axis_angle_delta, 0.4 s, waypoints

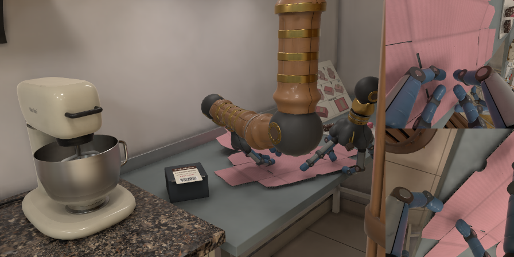R 349 -118 873, 33 6 -94, 94 -5 33, 40, tips 0 -30 163, 144 0 160, 0 30 163, -146 0 157. L 470 66 912, -5 -70 -71, 67 -55 50, 28, tips 0 23 179, 24 0 179, 0 -24 179, -24 0 179. Base. Camera -509 680 1351, 91 -31 -27, -34 -94 -8

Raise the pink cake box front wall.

right position: 0.4 0.1 0.0; gripper: 4.0; thumb: 0.0 0.0 0.1; index: 0.3 0.0 -0.3; middle: 0.0 0.0 0.0
left position: 0.0 0.0 0.0; gripper: 2.8; thumb: 0.0 0.0 0.0; index: -0.1 0.0 0.0; middle: 0.0 0.0 0.0; ring: 0.1 0.0 0.0
base: 0.0 0.0 0.0
